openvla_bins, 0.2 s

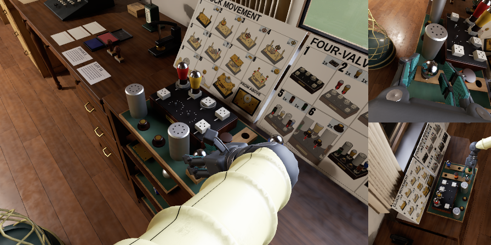R 44 87 615, -41 5 91, 82 -42 39, 58. Camera 596, -1 -68 -73

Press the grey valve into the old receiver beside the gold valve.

128 129 128 128 128 128 40
